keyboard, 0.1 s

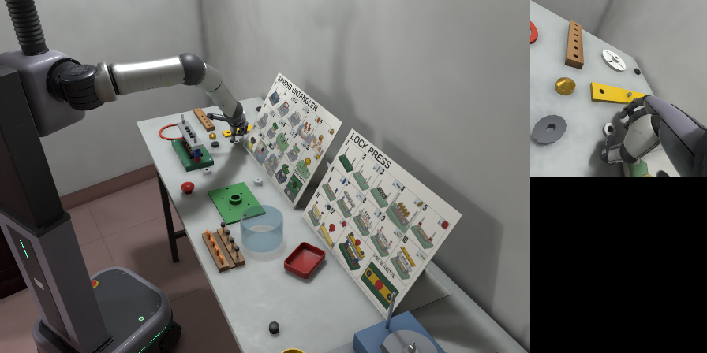R -124 869 1520, -15 99 6, 36 0 93, 21, tips 14 16 91, 13 63 92, 5 36 63, -8 34 56. Base. Camera 887, -1 57 82, 100 2 0

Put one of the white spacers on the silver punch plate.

> f3 x1
